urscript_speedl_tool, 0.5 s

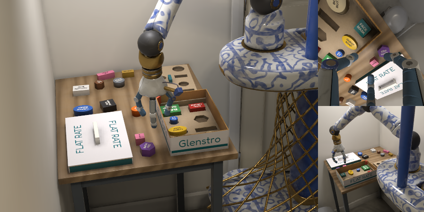R -52 845 1421, 0 100 6, -89 3 -46, 69, tips 0 -43 147, 37 21 147, -37 21 147. Base. Camera 959, -2 50 87, 100 5 0

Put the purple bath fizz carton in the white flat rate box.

speedl(in_tool([0.035, 0.076, 0.102, -0.06, 0.09, -0.61]), a=5)
rq_move(131)
set_thumb([0.000, 0.000, 0.000])
set_index([0.000, 0.000, 0.000])
set_middle([0.000, 0.000, 0.000])
set_base([0.000, 0.000, 0.000])
